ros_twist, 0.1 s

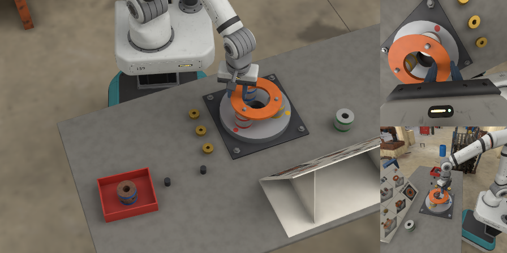R 460 255 90, 0 1 -100, -24 -97 -1, 31. Camera 1563 77 1559, -56 2 -83, 7 100 -2

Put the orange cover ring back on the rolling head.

twist: {linear: {x: 0.000, y: 0.000, z: 0.000}, angular: {x: 0.00, y: 0.00, z: 0.00}}
gripper: {position: 0.048}
